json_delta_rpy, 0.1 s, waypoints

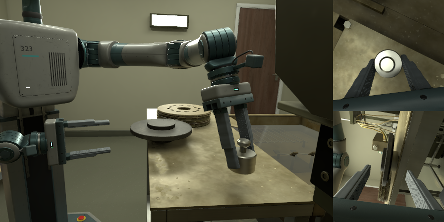R 428 40 37, 47 88 0, 0 0 -100, 81. L 838 107 69, 34 -5 -94, -17 -98 0, 57. Camera 988 -344 272, -62 76 -22, 77 64 2

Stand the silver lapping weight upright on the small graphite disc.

{"right": {"position": {"x": -0.4, "y": -0.1, "z": 0.0}, "rotation": {"roll": 0.1, "pitch": 0.2, "yaw": 0.1}}, "left": {"position": {"x": -22.6, "y": 8.2, "z": 26.0}, "rotation": {"roll": -0.2, "pitch": -0.2, "yaw": 0.0}, "grip": 0.37}}
